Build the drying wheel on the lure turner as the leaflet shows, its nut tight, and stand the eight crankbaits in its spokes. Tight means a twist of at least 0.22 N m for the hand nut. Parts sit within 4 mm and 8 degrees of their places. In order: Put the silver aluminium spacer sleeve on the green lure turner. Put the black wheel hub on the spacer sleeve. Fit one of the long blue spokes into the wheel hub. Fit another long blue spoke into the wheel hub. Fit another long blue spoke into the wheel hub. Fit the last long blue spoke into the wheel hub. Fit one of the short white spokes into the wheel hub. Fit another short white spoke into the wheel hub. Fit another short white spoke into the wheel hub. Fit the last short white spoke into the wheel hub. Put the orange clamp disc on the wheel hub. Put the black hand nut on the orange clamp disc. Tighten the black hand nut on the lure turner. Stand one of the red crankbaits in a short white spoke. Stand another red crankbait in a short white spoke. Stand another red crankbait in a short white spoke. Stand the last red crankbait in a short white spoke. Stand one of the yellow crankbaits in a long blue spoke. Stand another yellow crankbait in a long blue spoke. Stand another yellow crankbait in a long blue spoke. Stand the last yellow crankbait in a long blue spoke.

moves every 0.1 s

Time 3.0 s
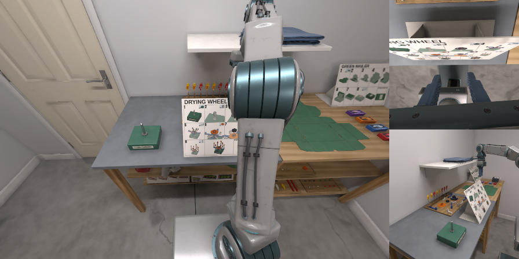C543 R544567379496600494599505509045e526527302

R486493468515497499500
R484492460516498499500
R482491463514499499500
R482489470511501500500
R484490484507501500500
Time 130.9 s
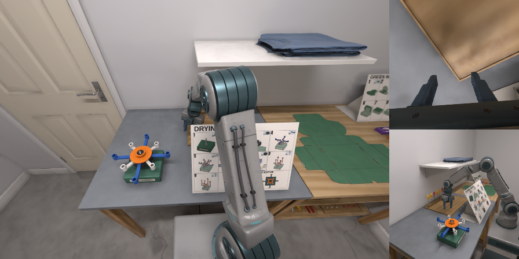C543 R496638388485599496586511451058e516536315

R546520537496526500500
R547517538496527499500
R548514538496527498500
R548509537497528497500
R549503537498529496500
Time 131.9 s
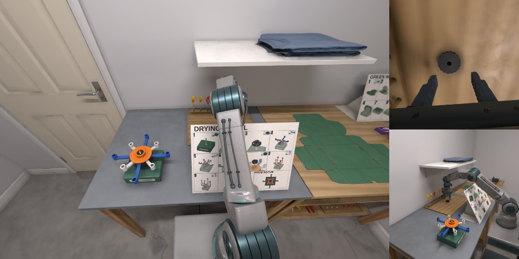C543 R543640423496600499509499400058e524558341

R512497506501507496500
R506502503501504497500
hold
R500501500500500500500
hold
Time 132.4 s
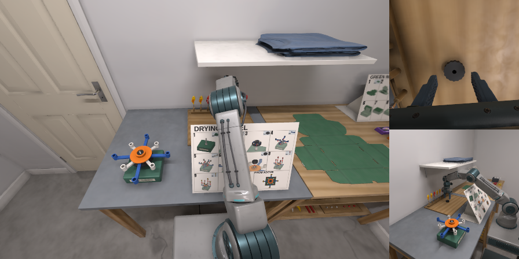C543 R546640424500600500501500400058e524559342

hold
R500506499
R501512499
R501517500
R501519500
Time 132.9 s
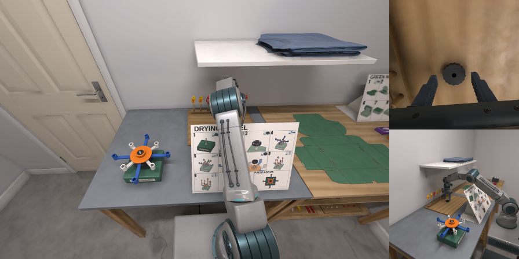C543 R546645424500600500502500400058e524561343

R500515499
R500510500
R500505500
hold
hold
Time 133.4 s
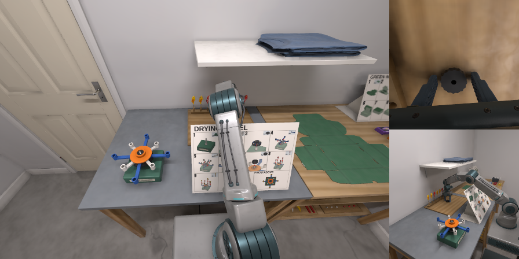C543 R546650424500600500502500400058e524562344

R500499500500500500475
R500500500
hold
hold
R500499500
R500495500
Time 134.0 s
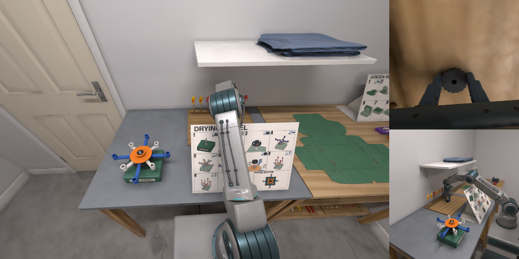C543 R546649424500600500502500400042e524562344

R500489500
R500484500
R500483500
R500488500
hold
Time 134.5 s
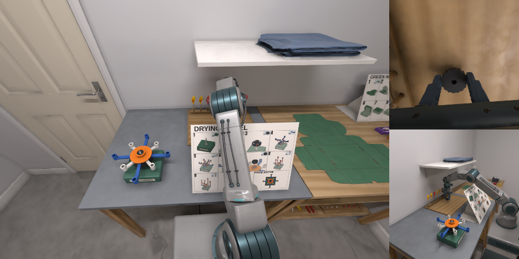C543 R546643424500600500502500400042e524560342

hold
hold
R500498499500497500500
R499497498500493500500
R499499496499487500500
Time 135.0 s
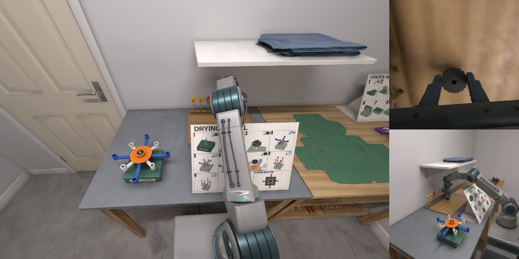C543 R546642424500600500509500400042e525559342

R498504495499482499500
R496507493499477499500
R493507491499472499500
R492506489499470500500
R491506489499470500500
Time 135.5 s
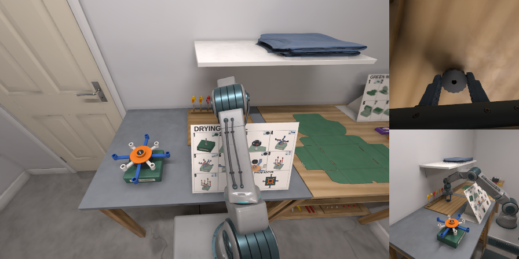C543 R543645419501600499550498413042e525556340

R490504488500471500500
R488503488500471500500
R488502487500470499500
R487501487499470499500
R486499487499470500500
